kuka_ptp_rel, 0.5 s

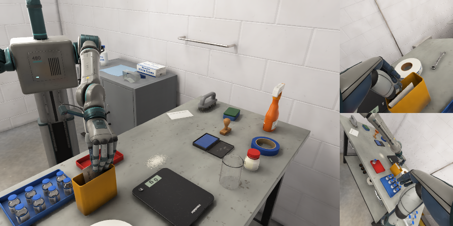R joints 147 72 61 104 -33 -89 13, 490 -250 324, 0 0 -100, 71 70 0, 93, tips 15 -10 122, 21 103 119, 4 105 123, -13 105 119, -28 101 98. L joints 113 -8 11 43 -24 -20 47, 815 39 141, 28 -21 -94, -96 -12 -26, 8, tips 15 -38 121, 21 -64 123, 5 -59 123, -12 -59 120, -27 -59 108. Torso joints 843. Camera 1396 -60 591, -77 45 -45, 50 87 2

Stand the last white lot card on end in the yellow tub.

R: PTP_REL {A1 -0.08, A2 -0.11, A3 -0.01, A4 -0.13, A5 0.02, A6 0.06, A7 -0.09}
L: PTP_REL {A1 2.03, A2 1.21, A3 2.81, A4 -1.36, A5 1.54, A6 -4.15, A7 -2.14}
L: GRIP(12.4)
L: SET_thumb({thumb_x 0.2, thumb_y 2.0, thumb_z 1.0})
L: SET_index({index_x 0.5, index_y 2.1, index_z -0.3})
L: SET_middle({middle_x -1.0, middle_y -2.1, middle_z 0.0})
L: SET_ring({ring_x 0.0, ring_y -2.5, ring_z 0.0})
L: SET_little({little_x -1.0, little_y -6.0, little_z -0.1})
